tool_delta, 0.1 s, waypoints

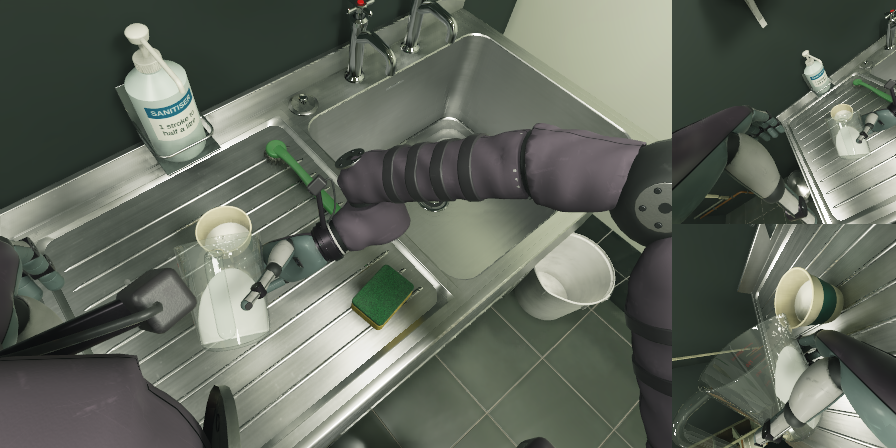R -132 601 239, -65 -9 -75, -57 72 40, 107, tips 14 -18 139, 20 104 141, 4 103 141, -13 102 136, -27 104 121. L -174 321 84, 0 100 0, 62 0 -79, 114, tips 15 24 137, 21 -109 141, 4 -109 141, -13 -110 136, -28 -111 118. Camera 1615, 3 86 52, 100 -3 0

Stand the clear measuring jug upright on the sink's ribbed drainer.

R493502503492490484485t500518504i501487502m500492500r501494501l500500500 L500500500500500500500
